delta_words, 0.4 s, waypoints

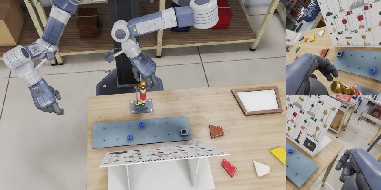R -312 898 547, 32 94 12, 35 0 -94, 28, tips 16 17 107, 16 76 108, 6 44 74, -10 40 66, -22 39 59. L 2 905 662, 1 100 0, -79 0 62, 35, tips 14 -22 124, 24 -72 125, 6 -72 125, -10 -40 66, -21 -39 59. Base. Camera 1101, 0 83 55, 100 0 0

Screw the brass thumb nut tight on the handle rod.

R right 1 up 1t500500500i500501500m500500500l500500500 L right 2 down 1 cw 7 close 1t500500500i500501500r500500500l500500500
